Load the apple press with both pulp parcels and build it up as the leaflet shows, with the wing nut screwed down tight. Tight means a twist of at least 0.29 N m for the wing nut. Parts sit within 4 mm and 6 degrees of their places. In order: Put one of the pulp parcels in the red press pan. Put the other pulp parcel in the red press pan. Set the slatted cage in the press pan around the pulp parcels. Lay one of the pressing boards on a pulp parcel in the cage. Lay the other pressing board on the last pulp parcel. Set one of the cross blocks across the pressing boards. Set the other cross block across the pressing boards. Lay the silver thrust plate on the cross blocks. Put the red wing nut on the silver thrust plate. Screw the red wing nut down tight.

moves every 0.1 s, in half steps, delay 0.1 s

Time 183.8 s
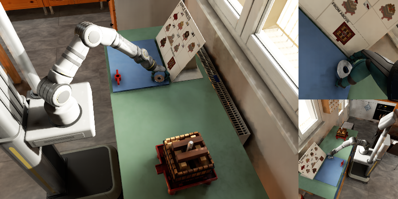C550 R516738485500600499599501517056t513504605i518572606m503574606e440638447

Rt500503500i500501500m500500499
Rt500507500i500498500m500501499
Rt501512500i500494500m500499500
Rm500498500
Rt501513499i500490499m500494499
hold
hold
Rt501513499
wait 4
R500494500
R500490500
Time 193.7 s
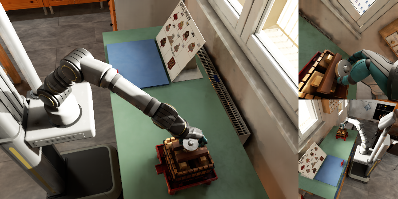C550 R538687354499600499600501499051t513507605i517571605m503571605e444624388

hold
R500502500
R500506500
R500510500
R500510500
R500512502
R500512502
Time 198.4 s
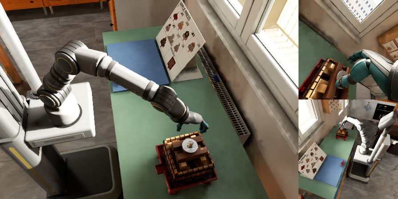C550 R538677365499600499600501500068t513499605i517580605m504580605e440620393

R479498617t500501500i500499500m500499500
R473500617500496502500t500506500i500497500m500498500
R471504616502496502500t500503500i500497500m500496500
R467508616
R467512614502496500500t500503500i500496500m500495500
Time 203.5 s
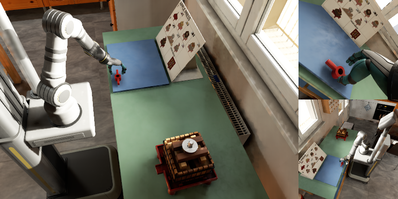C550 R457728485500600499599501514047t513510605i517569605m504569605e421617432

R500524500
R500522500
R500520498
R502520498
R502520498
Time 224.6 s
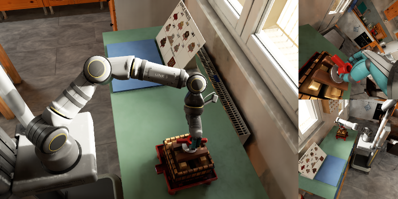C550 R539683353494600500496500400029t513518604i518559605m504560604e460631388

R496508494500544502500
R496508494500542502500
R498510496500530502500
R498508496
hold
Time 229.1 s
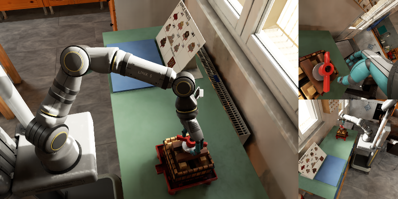C550 R534671344485599504551511415049t513509604i518570605m503570605e447612380

R491498481504460500500
R491498483504460502500
R491498483504458502500
R491500481506458502500
R491500481506458502500
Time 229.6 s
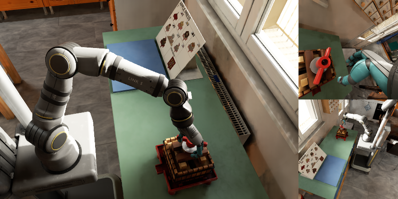C550 R532671341483599502572514432049t513509604i518570605m503570605e443607374

R491498481506460502500
R491498483504460502500
R491498483504460502500
R489500483504460502500
R489498483506460502500
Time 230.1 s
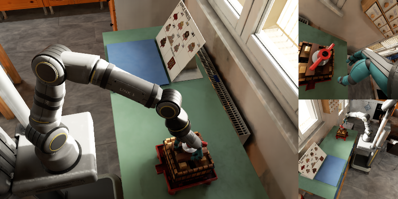C550 R530671338481598500589517458049t513509604i518570605m503570605e439602364

R489500481506458502500
R491500481506458502500
R491500483506458502500
R491500485506460502500
R491500483506460502500
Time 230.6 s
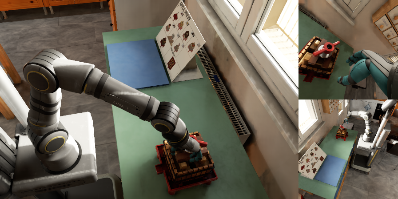C550 R527671334480598498598520491049t513509604i518570605m503570605e437600355

R491502483504460502500
R493502484504464502500
R495502486504468502500
R497502490504476502500
R496502492502482500500
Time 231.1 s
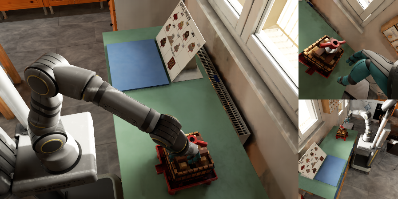C550 R526671331479598495597521515049t513509604i518570605m503570605e439600353

R498500494502490500500
hold
hold
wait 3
Rt504502501i500503500
Rt524514499i501513499m500509501
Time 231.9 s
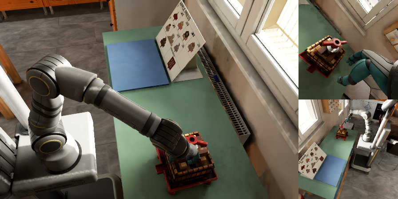C550 R525671331479598495595521521049t513509604i518570605m503570605e440600352

Rt542534489i502530492m500529499
Rt541551474i504539484m500545490
Rt517559463i504534479m501544481
Rt492548468m501529482
Rt486528480i501509491m500512490
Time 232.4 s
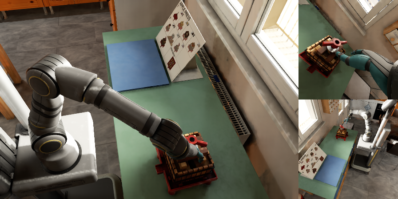C550 R525671331479598495595521521042t563558582i521611591m503614598e440600352

Rt492511493i500502498m500502498
Rt496499503i501494506m500483512
Rt493491511i502487512m500435515
Rt485486514i502478516m501412483
Rt478485511m501432453
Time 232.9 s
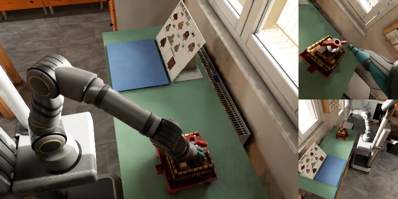C550 R525671331479598495595521521005t548578572i524610592m504581606e440600352

Rt482492505i500490506m501472456
Rt489494501i500496502
Rt494495500i500497501m500500494
Rt498493497i500496501m500501495
R498512498t499492500
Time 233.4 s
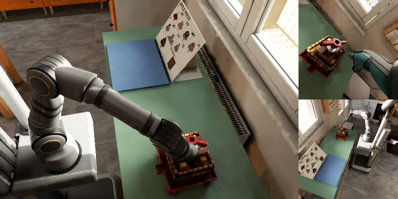C550 R525671331479598495595521521000t528575580i524595601m505533557e440600352

R492534496t499497500i500499501
R486554493498498500500t499497500
R484564493
R484566495
R484568495
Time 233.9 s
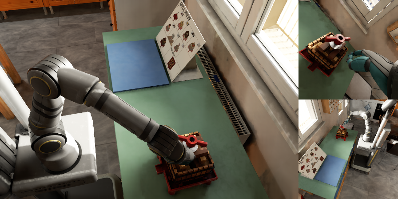C550 R523680330479598494595522522000t527566579i524592602m505534554e441601352

R486562497
R492554498
R496544500
R500540502
R500534500
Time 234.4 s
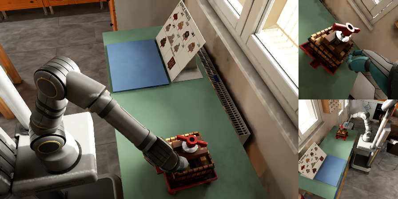C550 R521692329479598494595522522000t527566579i524592602m505534554e444602352

R500528500
R500522498
R500520498
R502514500e510506507
hold
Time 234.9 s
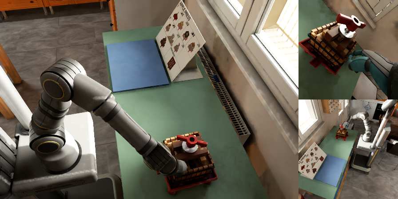C550 R521698329479598494595522522000t527566579i524592602m505534554e448604352

hold
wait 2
R500498500
R500498502
R500498504
R500498506
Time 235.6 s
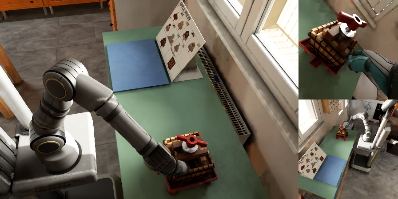C550 R521699329479598494595521521000t527566579i524592602m505534554e448604353

R500498506
R500498506
R500500506
hold
hold
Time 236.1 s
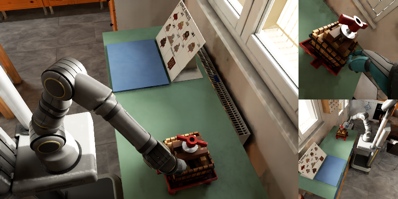C550 R521698330479598494595521522000t527566579i524592602m505534554e447604353

Ri500501499
hold
Ri501500500
Ri501500500
R502498502
hold
R502498504
hold
R502498504
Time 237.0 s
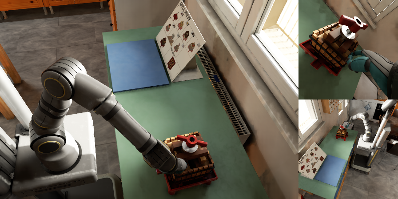C550 R521698331479598494595522521000t527566579i524592602m505534554e447603353

R502498504
R502500506
R502500504
Ri502501500
hold
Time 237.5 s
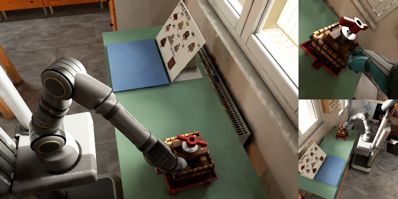C550 R521698332479598494595522521000t527566579i524592602m505534554e447603354

hold
R500496496
R502492494i501501499
R502476492
R502460494
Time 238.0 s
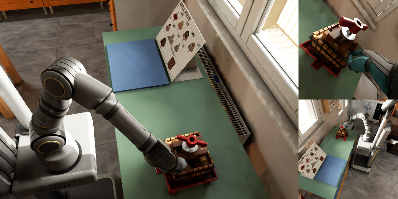C550 R521698332479598494595521521000t527566579i525593602m505534554e447603354

R502440500i499500500
R502430508i499499501
R499430522
R492438536
R485456547
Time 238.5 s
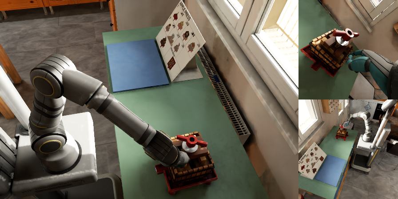C550 R521686332480598494595521522000t527566579i524593602m505534554e441601353

R479474551
R479488551
R481496549
R485498545
R492498540
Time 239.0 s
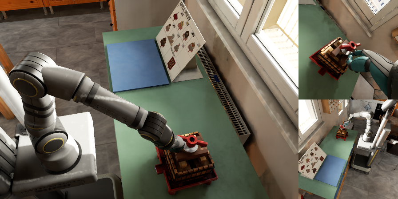C550 R517680344480598494595521521000t527566579i524592602m505534554e430598350

R498498536
R504500534
R512500537
R520502541i501501499
R530502542
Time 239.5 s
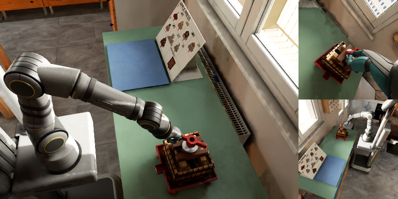C550 R516680351479598494595521521000t527566579i523592602m505534554e429597350

R538502536
R549502527
R555502517
R558502503
R556502493
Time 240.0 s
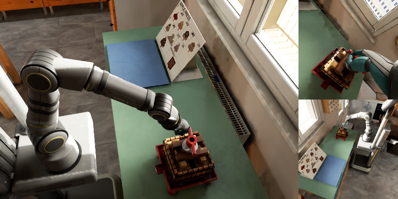C550 R524680358479598494595522521000t527566579i524592602m505534554e437600356

R553502477
R548502463i500502499
R537502452e538518504
R523502445
R509502442
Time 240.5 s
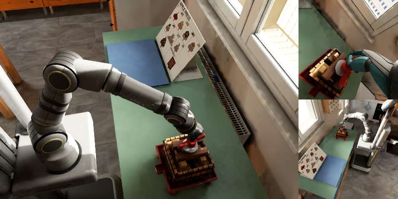C550 R535681354479598494595522522000t527566579i525592602m505534554e447604360

R495502442i499501500
R481500443
R469500448
R458502459i498499501
R452502471i498498501
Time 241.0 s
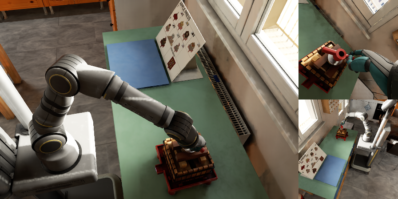C550 R534681342479598494595521522000t527566579i525595601m505534554e448604356

R449502485i498497502
R448500495
R456500505
R465500508i500498501
R479500509i500498501
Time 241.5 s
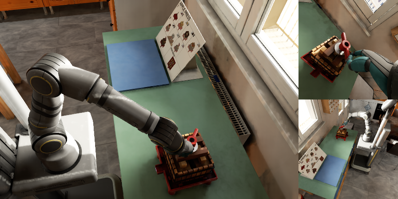C550 R524681339480598494595521521000t527566579i523594602m505534554e439600353

R490500503i501497501
hold
Ri501498500
Ri501498500
R500500502i501499500
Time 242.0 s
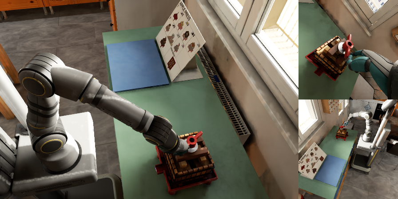C550 R521681339479598494595521521000t527566579i524592602m505534554e436599352

R496498506i501499500
R489498513
R480498527
R476498541i501500499
R481498551
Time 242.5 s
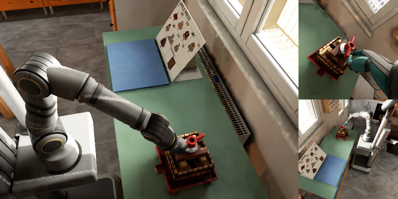C550 R519681342479598494595521521000t527566579i524591602m505534554e434598351

R491500556i501500500
R507500556i501501500
R521500557
R535500550
R544502541
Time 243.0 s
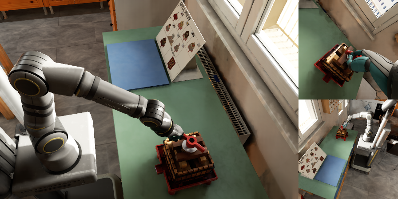C550 R518681354479598494595522521000t527566579i524591602m505534554e431598351

R551502525i502501500
R555502511
R558502495
R559502483
R552502469i500502499
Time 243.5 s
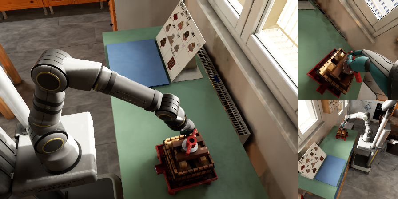C550 R529681358479598494595522522000t527566579i526591602m505534554e440601357

R545502459i499502499
R529502450
R515502443i498502499
R502500438
R490500439i498501500e501500488
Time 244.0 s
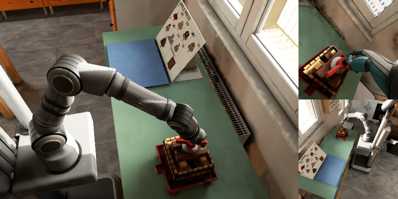C550 R537682349479598494595522522000t527566579i525592601m505534554e449605357

R475500444
R463500456
R452502467i498499501
R445502479i498498501
R444502495
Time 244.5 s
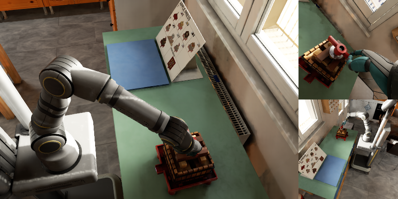C550 R529682339480598494595521521000t527566579i524595601m505534554e444602353

R444502507
R449502521i500497501
R454502533i500496502
R465500546i501496502
R475502553
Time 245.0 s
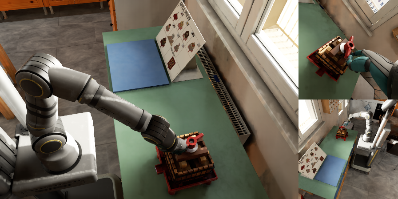C550 R518682343480598494595521521000t527566579i522593602m505534554e433598350

R489502557
R503500558i502497500
R521500555
R535500550
R546502541i502502499
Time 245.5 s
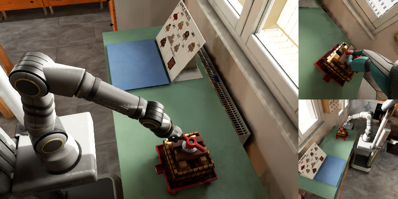C550 R519683355479598494595522521000t527566579i524588603m505534554e433598352

R554502531i502504499
R559500513i501505499
R560500498
R555500481i500503499
R550500469i500503499
